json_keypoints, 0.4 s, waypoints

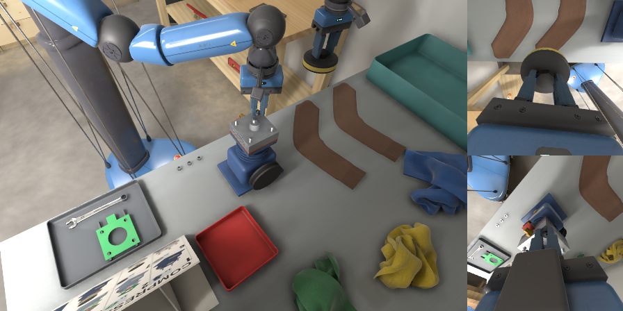R 625 8 1082, 0 1 -100, 85 53 1, 12. L 689 299 1107, 0 0 -100, -60 -80 0, 36. Base. Camera 827 -452 1589, -29 49 -82, 86 51 0
{"right": {"points": [624.7, 7.6, 1201.6, 611.4, 0.0, 1081.5, 638.6, 17.0, 1081.7]}, "left": {"points": [688.9, 299.6, 1226.6, 672.0, 276.8, 1106.7, 705.8, 321.4, 1106.5]}, "base": [0.0, 0.0, 0.000]}

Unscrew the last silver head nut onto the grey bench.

{"right": {"points": [624.5, 5.8, 1201.8, 623.5, -3.9, 1081.8, 625.2, 16.2, 1081.8]}, "left": {"points": [688.7, 297.7, 1228.1, 682.2, 289.6, 1108.1, 694.2, 305.5, 1108.0]}, "base": [0.1, -0.7, 0.000]}
